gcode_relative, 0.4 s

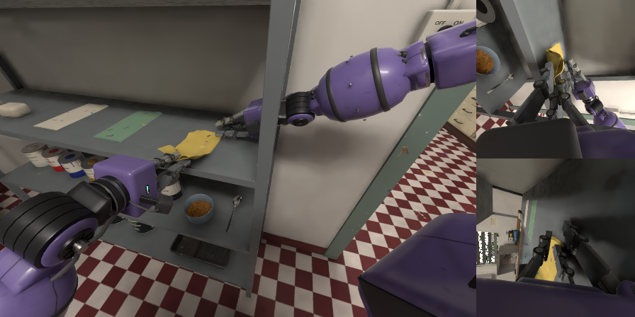R 699 -255 944, 73 55 -41, -27 -31 -91, 18. L 592 -69 954, 67 -68 -30, 21 -21 95, 0. Camera 213 -41 1232, 68 -38 -62, -48 -87 0

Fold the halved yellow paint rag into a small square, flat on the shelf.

T1 G91 G1 X0.0 Y0.0 Z0.0 A0.0 B0.0 C0.0 S17.8
T2 G91 G1 X31.0 Y-34.8 Z27.2 A10.4 B9.6 C1.4 S0.3
